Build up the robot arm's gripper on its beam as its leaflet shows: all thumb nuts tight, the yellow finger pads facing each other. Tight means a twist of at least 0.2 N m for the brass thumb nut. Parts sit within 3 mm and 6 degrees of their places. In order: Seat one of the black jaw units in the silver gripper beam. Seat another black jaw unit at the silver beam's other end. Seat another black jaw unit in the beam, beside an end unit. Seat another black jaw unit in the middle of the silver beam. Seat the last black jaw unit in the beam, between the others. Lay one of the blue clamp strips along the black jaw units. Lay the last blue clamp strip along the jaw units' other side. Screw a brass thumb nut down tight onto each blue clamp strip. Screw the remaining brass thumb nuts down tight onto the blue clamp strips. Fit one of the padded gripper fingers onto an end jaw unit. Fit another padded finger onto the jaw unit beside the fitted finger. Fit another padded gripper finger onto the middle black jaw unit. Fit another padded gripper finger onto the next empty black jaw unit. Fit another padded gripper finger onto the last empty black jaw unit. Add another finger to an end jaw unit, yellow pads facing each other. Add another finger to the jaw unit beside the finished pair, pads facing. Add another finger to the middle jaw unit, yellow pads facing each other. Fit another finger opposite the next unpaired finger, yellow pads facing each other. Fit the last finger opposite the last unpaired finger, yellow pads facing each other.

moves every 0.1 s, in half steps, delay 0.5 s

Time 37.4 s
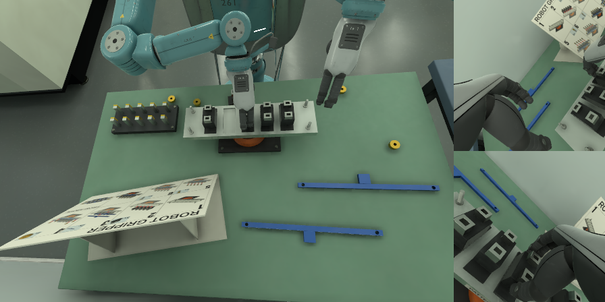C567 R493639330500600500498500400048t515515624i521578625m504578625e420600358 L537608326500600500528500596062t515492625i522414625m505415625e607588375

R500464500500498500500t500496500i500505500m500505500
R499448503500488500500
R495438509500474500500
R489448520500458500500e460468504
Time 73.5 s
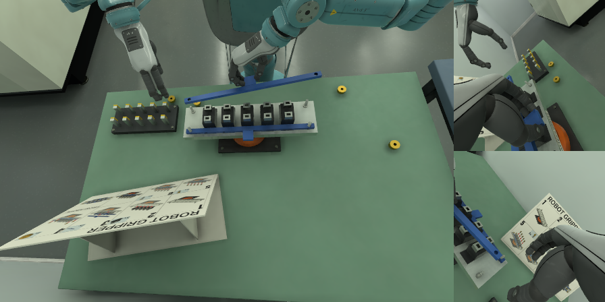C567 R440608339500600500523500403063t515508625i521586626m504586626e381586405 L494624348501600497600499510023t514473624i520434625m504434625e587593365

L502500499
hold
hold
hold
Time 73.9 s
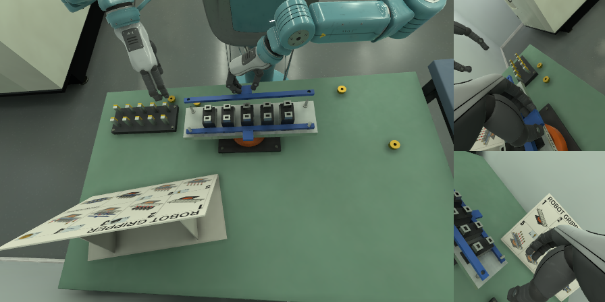C567 R440608339500600500523500403063t515508625i521586626m504586626e381586405 L493633349500600496600500497023t514473624i520434625m504434625e584598365

hold
L497498499
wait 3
L501502497
L500504496
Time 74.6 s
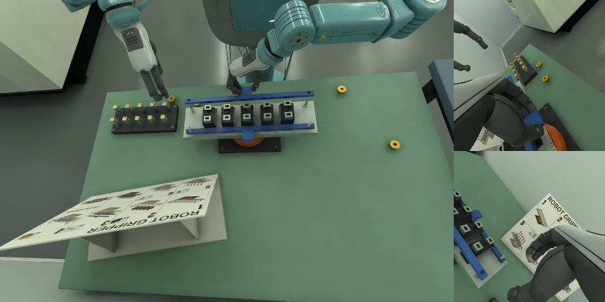C567 R440608339500600500523500403063t515508625i521586626m504586626e381586405 L493634349500600496600500498023t514473624i520434625m504434625e585599365

L501506493501500502500
L501508493
L501506493
L499504494t503468487
hold
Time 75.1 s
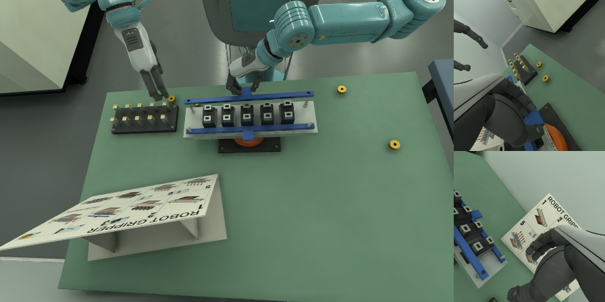C567 R440608339500600500523500403063t515508625i521586626m504586626e381586405 L493634348500600496600500498023t514473624i520434625m504434625e584599365

hold
hold
L500504500
L500508500
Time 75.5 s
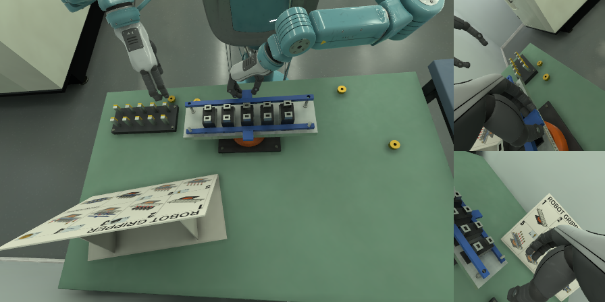C567 R440608339500600500523500403063t515508625i521586626m504586626e381586405 L493635347499600497600501498023t514473624i520434625m504434625e584600366

L500512500
L500512500
L500512500
L500510500
hold
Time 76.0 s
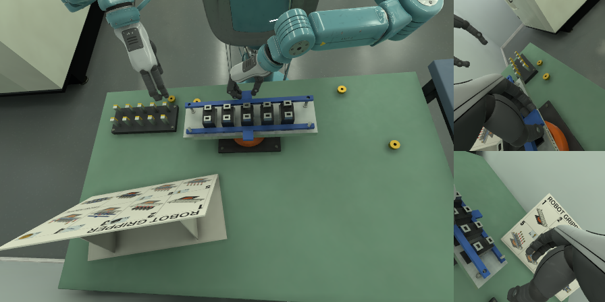C567 R440608339500600500523500403063t515508625i521586626m504586626e381586405 L493636346499600497600501498023t514473624i520434625m504434625e584600366

hold
hold
Rt500499500i500501500m500499499
Rt500495500i499506500m500488496
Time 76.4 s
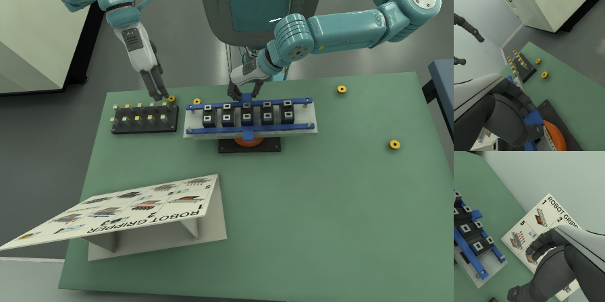C567 R440608339500600500523500403063t515508625i521586626m504586626e381586405 L493639346499600497600501498023t514473624i520434625m504434625e584601366

Rt500488500i497513500m501470481
Rt500483499i495513499m502464464
Rt500485498i496512498m502473461
Rm501488473
hold
Rm500499494
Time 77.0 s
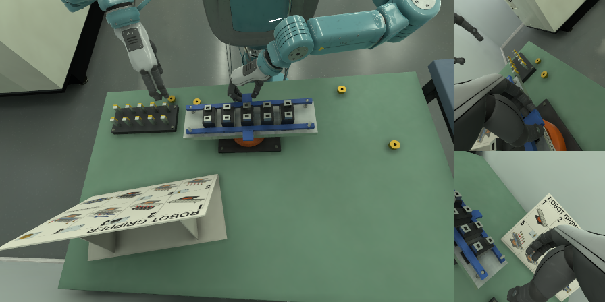C567 R440608339500600500523500403064t515507625i521588626m504582624e381586405 L493639346499600497600501498023t514473624i520434625m504434625e584602366

Rm500500496
R496494506500496500500t500510501i499495501 L500504500
R489482520500490500500t500515501i499490501 L500510500t504468488i501521493m500513494
R481484532500478500500t500515501i500489501 L500514500
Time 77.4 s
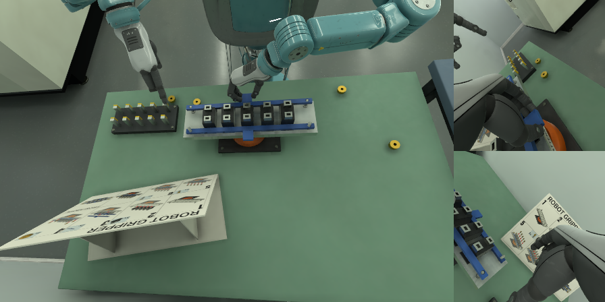C567 R440608339500600500523500403071t515489623i516605624m506544582e381586405 L493639346499600497600501498023t514473624i520434625m504434625e584602366

R477504543500464500500t500512500i500487500 L501514502
R473538547500448500500t500513500i500487500 L501512502t501483495i499510497m500507497
R473572549500432500500t500513500i500487500 L500510500t499500500i499500500m500500501
R474598546502420499500t500512500i500487500 Lt499500500i499499500m500499500
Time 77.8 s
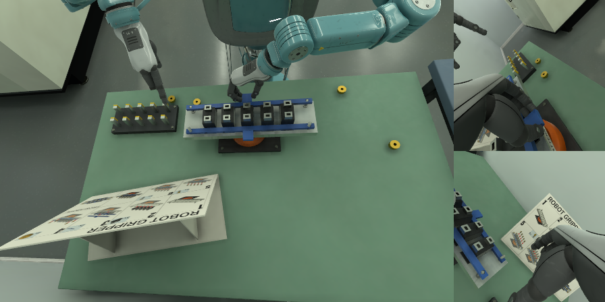C567 R440608340500600500524500403069t515490624i516604624m506544575e381586406 L493640346499600497600501498023t514473624i520434625m504434625e584602366

R475614544502414499500t500502500i500497500m500500499 L500502500t499501500i499498500m500498500
R475620542500412500500t501510499i501490499m500500497 Li499498500m500498500
R472622541498412501500t500501500i500496500m501500500 Lt500502500i499497500m500497500
R471612539498418501500i500498500m500500501 L500498500t500508500i500492500m501492500
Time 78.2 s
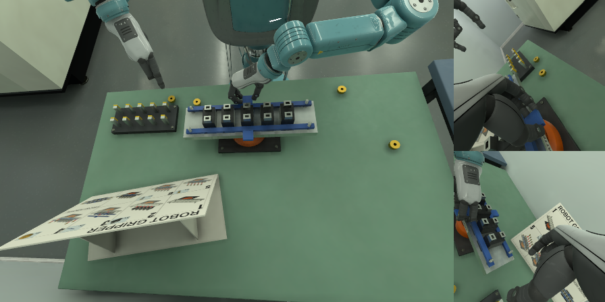C567 R436609348499600500547500412042t515509624i515587625m506544575e376585417 L493642346499600497600501498024t515474624i523435625m503434625e584604367

R475598537500428500500t500510498i500490498m500500499 L500494500i500494500m501494500
R478580534500446500500t499500500i499500500m500500501 L500484500t501504500
R482562528501466502500t500498500m500500501 L500472500
R486540517501482502500i500505501m500500501 L500458500
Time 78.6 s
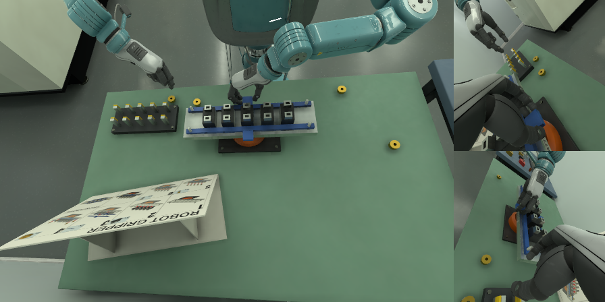C567 R431632357500600500589500453026t515519624i515576625m506544574e373587428 L493643346499600497600501498029t514476625i521432626m503432626e584604367

L500450500t500499500
R499504503 L500450500
L501460502
L500474500
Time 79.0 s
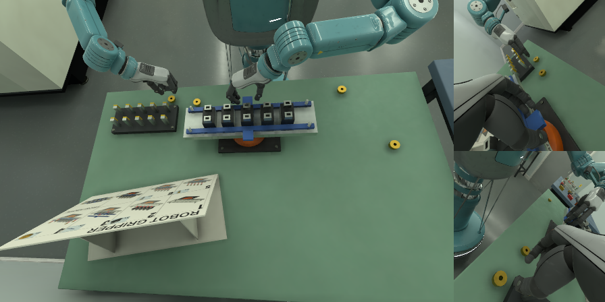C567 R425652365501600500600499502015t515526624i515568624m506543573e374593425 L493642346499600497600501498042t515483625i521425626m504425626e584603367

hold
hold
L500500500
hold
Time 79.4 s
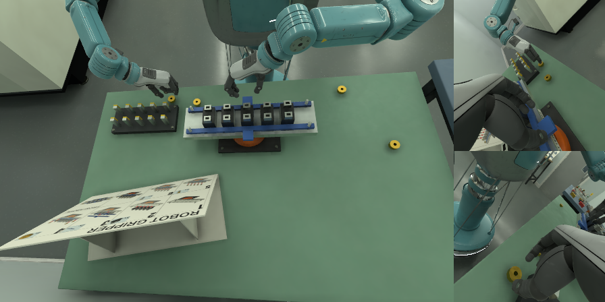C567 R423658367500600500599500510023t515521624i515573625m506543574e374594425 L493632346499600497600501498042t515482625i521425626m504425626e584599365

hold
hold
R499500498
R498500496
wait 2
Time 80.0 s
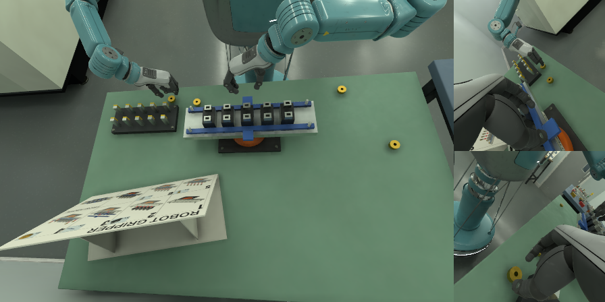C567 R423658368500600500599500510023t515521624i516573625m506543574e374594425 L493629346499600497600501498041t515482625i521425626m504425626e584597365

hold
Lt500501500i500498500m500500499
Lt500507501i499490501m500509495
Lt500518501i497481501m501526477
Lt500524499i495478499m501527463
Lt500523498i495480497m501518460
Li498488497m501506474
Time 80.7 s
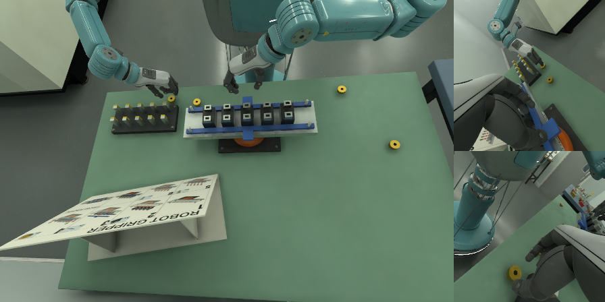C567 R423658367500600500599500510023t515521624i516573625m506543574e374594425 L493629346499600497600501498041t515482625i521425626m504425626e584597365

Li499494498m501501489
Lm500501495
hold
hold
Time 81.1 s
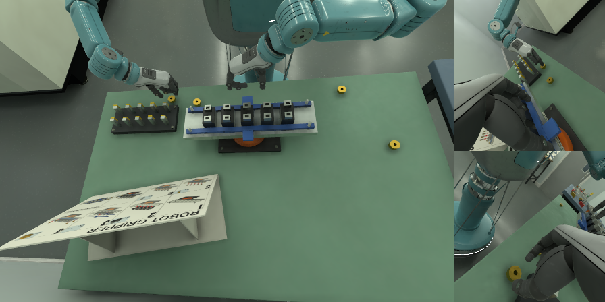C567 R423658367500600500599500510023t515521624i516573625m506543574e374594425 L493629346499600497600501498059t515502625i517403626m505453594e584597365

hold
hold
hold
hold
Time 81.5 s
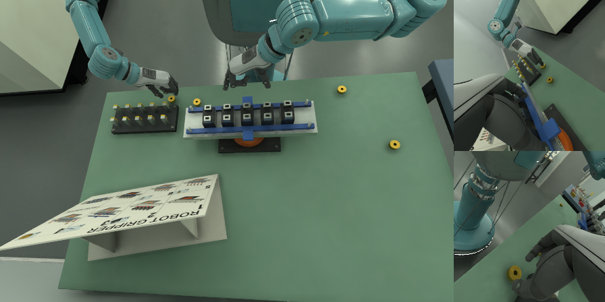C567 R423658367500600500599500510023t515521624i516573625m506543574e374594425 L493629346499600497600501498072t515512623i516394624m506456575e584597365

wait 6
R500502500 L504498498t500497501i500503501
R500516500 L520492496500498500500t500489501i500513502
R501530502t500503500i500498500 L542484492500494500500t500484501i499518502e541488508
R501534502t500505500i500496500 L574482485503482501500t500487500i500514500e569486518
R501530502 L599484476503470501500t500489500i500511500
R500518500498500501500t500504500i500496500 L615494469502460499500t500488500i500512500
R500508500t500503500i500496500 L621502462502456499500t500486500i500513500
Rt500503500i500496500 L623512457504456498500t500489500i500505500
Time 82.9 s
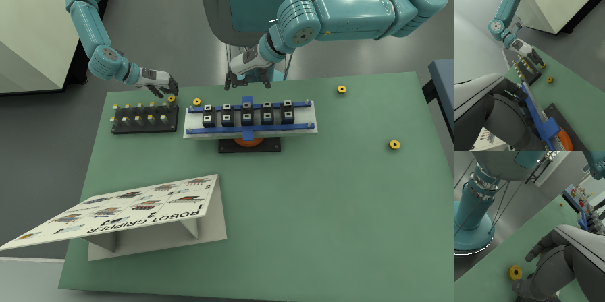C567 R423659367500600500599500510023t515521624i516573625m506543574e374595425 L494628346499600497600501498065t515508624i516399625m506457574e585597365

R500500500t500503500i500496500 L621522451504456498500t500498500i500504500
R500492500t500503500i500496500 L616536445502456499500t500498500
R500484500t499500500i500499500 L610544443502460499500t500501500i500501500e551504547
R500474500t500504499i500496499m500500499 L606554442502474499500t500495499i500505499m500500499e539506540
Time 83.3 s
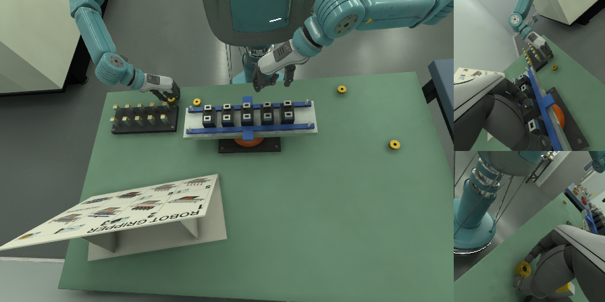C567 R423665367500600500599500510016t515525624i516569625m506543574e375596424 L513625342499600498598501518038t515491624i515418625m506457574e602595371

R501462497t501508498i501492498m500500497 L605560445500488500500t500498500i500501500m500499500
R509446492t501510497i501490497e498482496 L606562449t500497500i500503500
R519432483m500500497 L609560454t500500501i500499500m500500501
R532416468500504500500t500510498i501490497m500500497 L611558460
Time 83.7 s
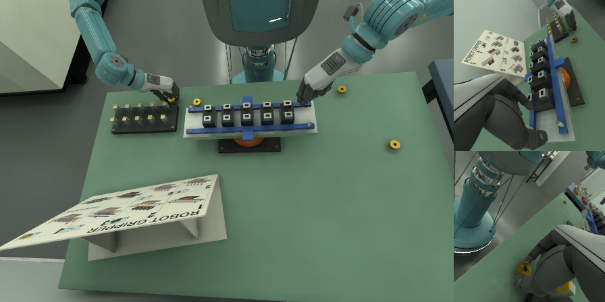C567 R423664367500600500599500510012t516528624i516566626m506543574e375596424 L538630332500600500588500548026t515482624i515425625m506457574e618596382

R547408453502508499500m500500497 L614554465t500501500
R561416436502510499500m500500497 L616548471
R572434425500512500500 L610540478
R577456422500512500500t501510497m500500497e540508412 L589530485
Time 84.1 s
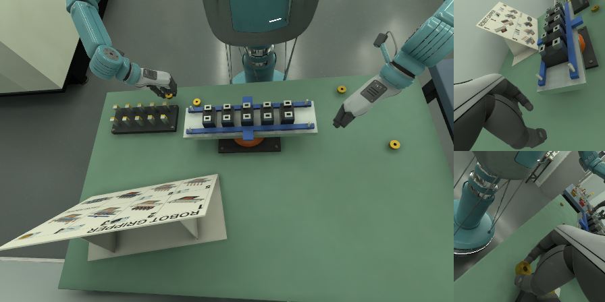C567 R424657367500600500599500510010t515529624i516564625m506543572e374594425 L561642321500600500581500558022t515479624i515427625m506456574e624598390

R574476426499510498500 L562520492
R557496442499508498500m500500497 L533510496
R538510462
R518512481498502501500
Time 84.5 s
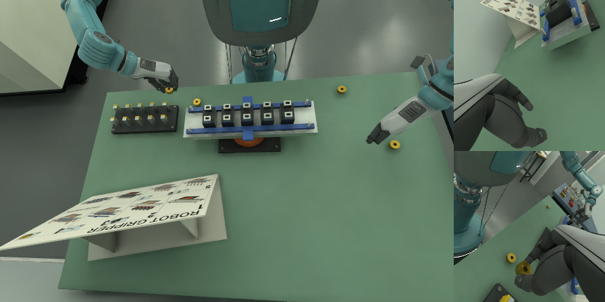C567 R433639358500600500600500506010t515529624i515564625m506544568e377594415 L584653313499600500581500558023t515480625i515427625m506457575e626602393

Rm500501498
hold
hold
L500514500
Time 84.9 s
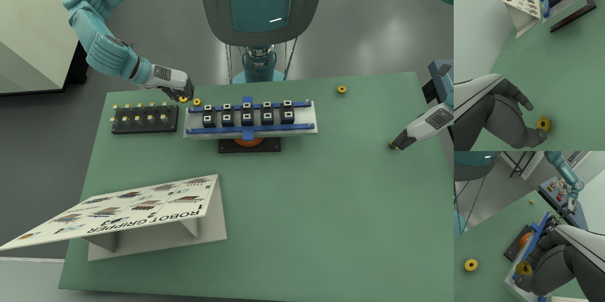C567 R448633343500600501600500498010t515529624i515564625m507544565e386596398 L599658311499600500581501558023t515480625i515427625m506457575e626603393

R501502502501500502500 L501530502t500497500i500502500
R501504502 L501538502t500494500i500504500
R501504502 L500532500
R500506500 L500518500t500495500i500504500
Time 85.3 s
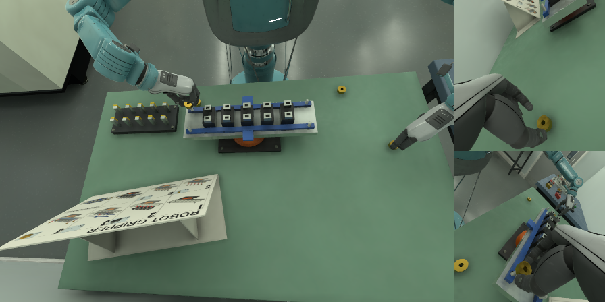C567 R450635340500600500600500497011t515529624i515564625m507545563e388597396 L599658311500600500581500558023t515480624i515427625m506457575e626603393

R500508500 Lt500496500i500504500
R500510500 L500500500t500496500
R500512500 Lt500495500i500504500
R499512498 L500494500t500495500i500504500
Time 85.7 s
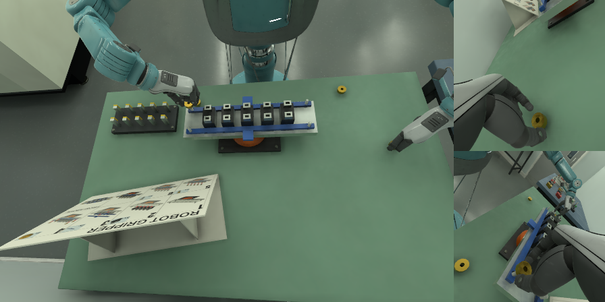C567 R450635341499600500600501498011t515529624i515564625m507545562e388597396 L599663311500600500581500558020t515477625i516429625m506457575e625605393

R499510498 L500486500t500499500i500501500e504486500
L500472500t500495498i500504498m500500499
L498464501t501491497i501508497m500500497
L484464503500498500500t501490497i501510498
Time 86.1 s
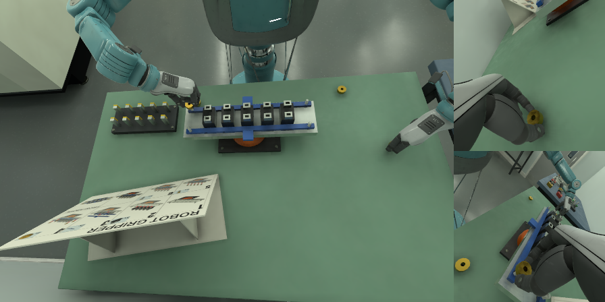C567 R450637341499600500600501498011t515529624i515564625m507545562e388598396 L599665311500600500581500558012t515472625i516433625m506457575e624606393

L464466507i501509498m500500497
L437460510500494500500m500500497
L416450513500492500500m500500497
L403440512500490500500m500500497
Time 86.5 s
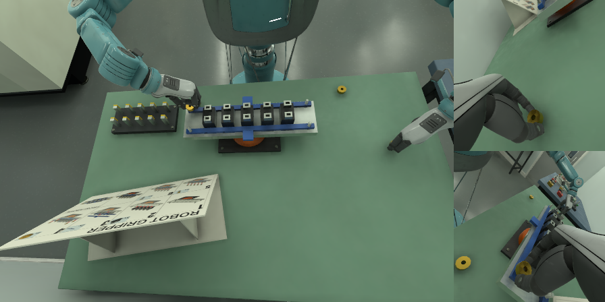C567 R450639340499600500600501498011t515529624i515564625m507545562e388598396 L599662311500600500581500558010t515471625i516434625m506457574e625604393

L397434510501488502500
L395438509501488502500m500500497
L395444509501490502500e476480465
L389456512501492502500m500500497
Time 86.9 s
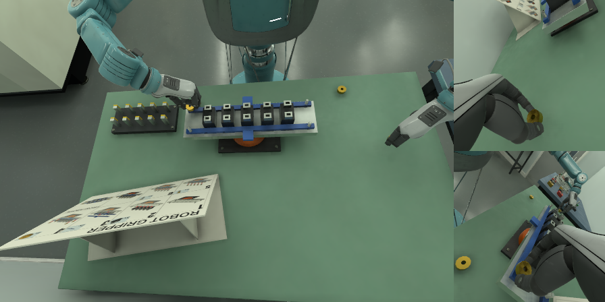C567 R450639341499600500600501498011t515529624i515564625m507545562e388598396 L592654313500600500580500560009t515469624i516434625m506456570e627601394

L385468518
L387480521
L396488522m500499498
L420498518
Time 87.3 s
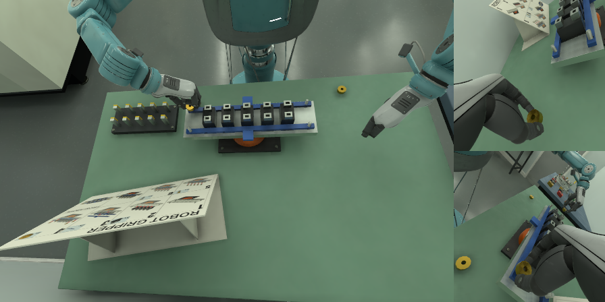C567 R450639341499600500600501498011t515529624i515564625m507545562e388598396 L571642315500600500575500566009t515469624i515434625m506456567e625598391

L447504513
L474504505
hold
L500502500
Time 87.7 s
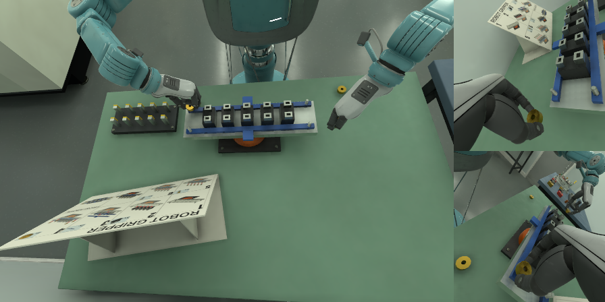C567 R450639341499600500600501498011t515529624i515564625m507545562e388598396 L547634318500600500573500569009t515469624i515434625m506456564e618596382

hold
hold
hold
R501502502502500499500t500507498i501492498 L503502501496500502500
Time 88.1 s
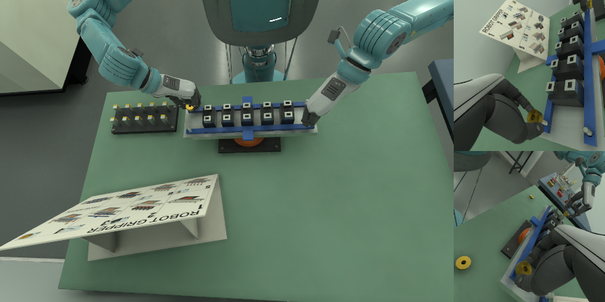C567 R450639341499600500600501498011t515529624i515564625m507545562e388598396 L535634321500600500573500569009t515469624i515434625m506455563e611597378

R501504502t500502500i500497500 L503506501495500502500
Rt500499500i500501500 L503508501
R498500501t500499500i500501500 L500510500499500503500
R487500501499500498500t500499500i500502500 L500510500
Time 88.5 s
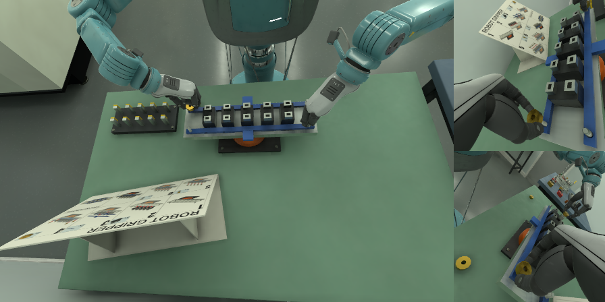C567 R450639341499600500600501498011t515529624i515564625m507545562e388598396 L535635321499600500573500569009t515469624i515434625m506455563e611598378

R478500499497500499500t500498500i500502500 L500512500500500500500
R475500489t500494500i500505499m500500502 L500510500e502498499
R477500477t500494500i501502499m500499506 L498510501e502496499
R476500476i501499499m500498507
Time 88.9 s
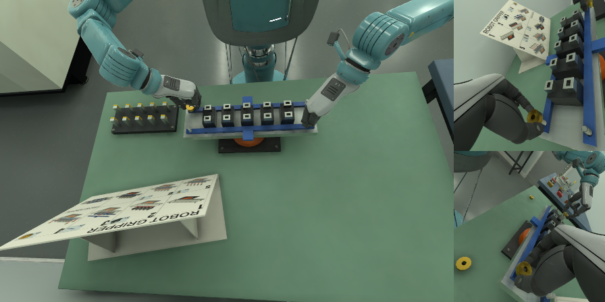C567 R450639341499600501600501497013t515527624i515565626m507545562e388599396 L535636321498600498573503569009t515469624i515434625m506455563e613599379

R471500484i501496499m500499507
R469500498i501494499m500500506
R469502509i501493499
R477502521i501492499
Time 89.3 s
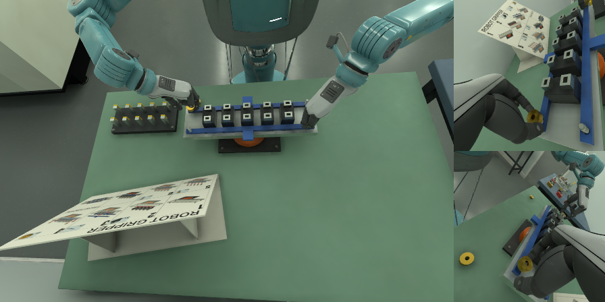C567 R447639340500600500600500498022t515524624i514577626m507544564e387599398 L535638321498600498573503569009t515469624i515434625m506455563e613599379

R485500531i502493500
R499502533m500500501
R511502530t500499500i501500501
R520500520i499503500
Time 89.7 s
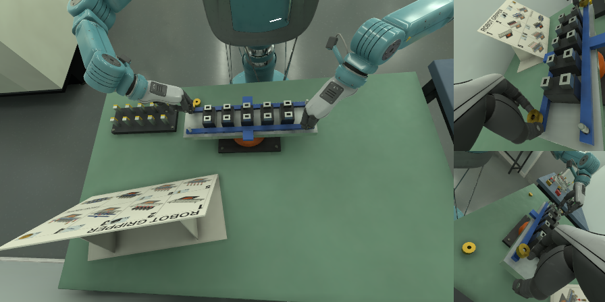C567 R442639337500600500600500497024t515521624i514577625m507543573e387598397 L535639321498600498573503569009t515470624i515434625m506455563e613599379

R525500513i499505501
R529500502i499505501 Lt499491498i501509498
R530500489i499507501
R524500476i499507501
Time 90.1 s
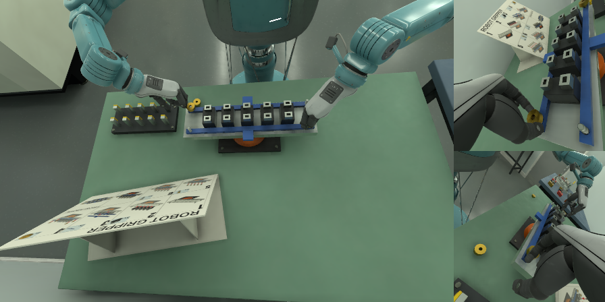C567 R439639343500600500600500497020t515521624i516569625m507543574e384598402 L535639321498600498573503569009t515470624i515434625m506455563e613599379

R514500468i498508501
R501500462
R490500467
R480500478i499498499
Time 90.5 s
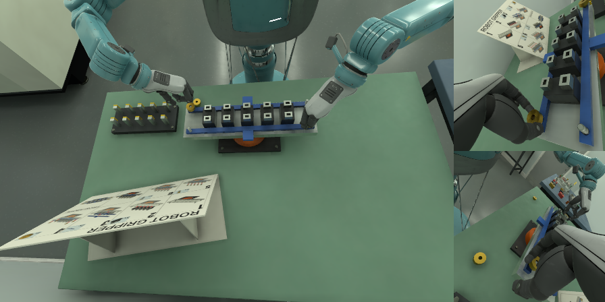C567 R444639345500600500600500498021t515520624i516569625m507543574e384598403 L535639321498600498573503569010t515470624i515434625m506455563e613599379

R475500487i500496499e498492501
R471500498i500495499e491490508 Lt502491497
R471500508i501495500
R477502521i501494500
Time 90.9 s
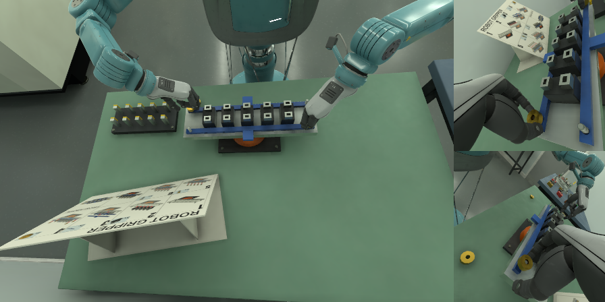C567 R447639339500600500600500498026t515520624i515578626m507543574e387599398 L535639321498600498573503569009t514470624i515435625m506455563e613599379

R484502529i502494500
R499502533i502495500
R512502532
R522502525i501501500
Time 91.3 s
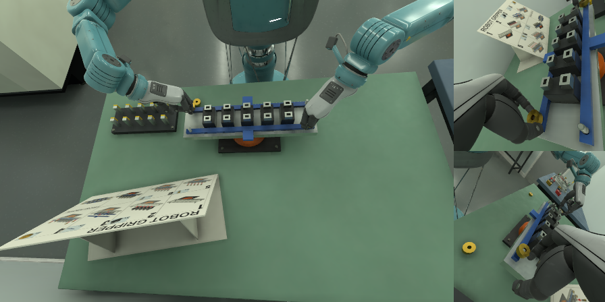C567 R442639337500600500600500497026t515520624i513578625m507543574e387598397 L535639321498600498573503569009t515470624i515434625m506455563e613599379

R526500515i500503500
R529500502
R528500490i499506500
R523500479i498507501
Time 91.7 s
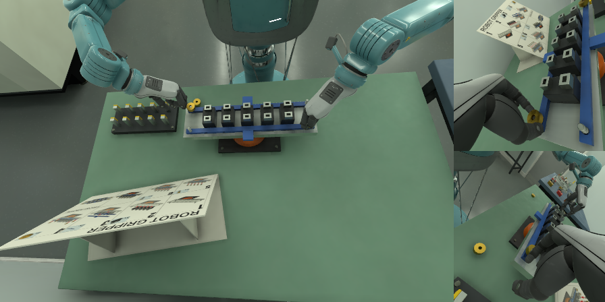C567 R439639342500600500600500497021t515520624i515569625m507543574e384597402 L535639321498600498573503569010t515470624i515435625m506455563e613599379

R515500469i498509501
R503500462i497508501
R490502463
R478500475i498498500
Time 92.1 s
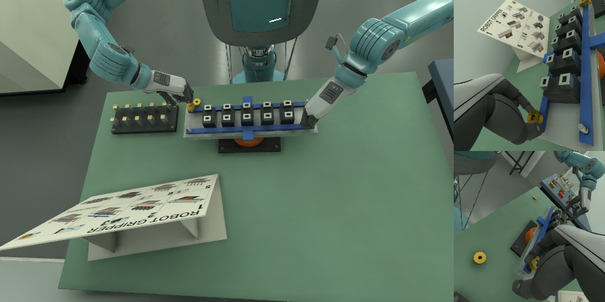C567 R444639345500600500600500498020t515520624i517567624m507543574e384598403 L535639321498600498573503569010t515470624i515435625m506455563e613599379

R475500487i499497500
R471500500i500496500
R471500508i501496500
R476500519i502494500 L500500500
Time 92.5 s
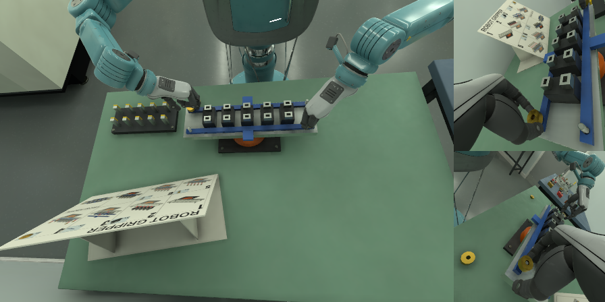C567 R447640339500600500600500498026t515520624i515578626m507543574e387599398 L535639321498600498573503569009t515470624i515435625m506455563e613599379

R484500529i502493499
R500502535
R512504532i501499500
R521502523e493494510
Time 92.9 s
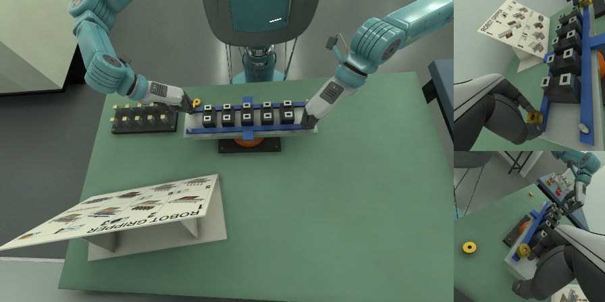C567 R442640337500600500600500497026t515520624i513578626m507543574e388599397 L535639321498600498573503569009t515470624i515435625m506455563e613599379

R526502515i500503501e498494501
R529500502i500505501
R530500489i500507501
R525500478i499508501
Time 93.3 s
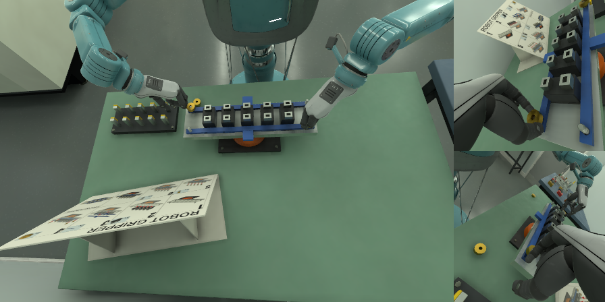C567 R439639342500600500600500497022t515520624i515569625m507543574e384598402 L535639321498600498573503569010t515470624i515435625m506455563e613599379

R515500469i498509501
R501500462i498508501 Lt500492498i502510497
R489500465i498502500
R478500475i499498499
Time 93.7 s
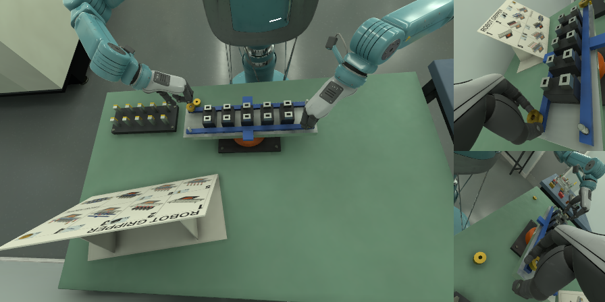C567 R444640345500600500600500498020t515520624i516567625m507543574e384597403 L535639321498600498573503569010t515470624i515435625m506455563e613599379

R474500485i499497499
R471500498i500495499
R472500510i500495500
R477502521i501494500
